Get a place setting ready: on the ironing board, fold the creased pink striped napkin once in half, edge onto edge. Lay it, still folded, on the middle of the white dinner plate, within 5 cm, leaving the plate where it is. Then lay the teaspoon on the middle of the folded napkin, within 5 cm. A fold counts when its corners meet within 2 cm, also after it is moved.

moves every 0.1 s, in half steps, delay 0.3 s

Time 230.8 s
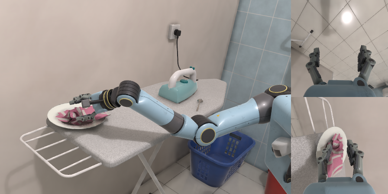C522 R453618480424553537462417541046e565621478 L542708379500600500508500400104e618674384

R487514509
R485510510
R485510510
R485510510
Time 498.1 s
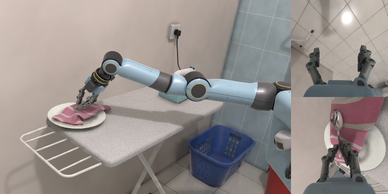C522 R450623505451585519577553465007e557588500 L542704379500600500508500400104e618670384

R499504496501500502500
R495508491504500505500
R495512491
R497508497501500502507
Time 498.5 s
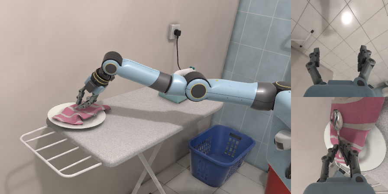C522 R450624504450584520577554466007e557588500 L542704379500600500508500400104e618670384

hold
hold
hold
R502500499500500500510
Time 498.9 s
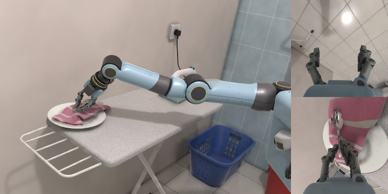C522 R449626504449584520576555466014e557590499 L542704379500600500508500400104e618670384

R502498499
R502496499500500500510
R501494502
R501494502
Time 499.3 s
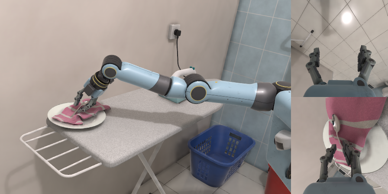C522 R449626503449584520576555466026e557590499 L542704379500600500508500400104e618670384

hold
hold
hold
R511480501500500500503
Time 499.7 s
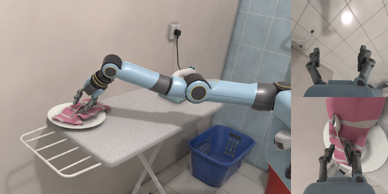C522 R449625504449584520576555466030e557589499 L542704379500600500508500400104e618670384

R523462502500502500512
R529452512
R532458525502502499522
R532468546502502499500
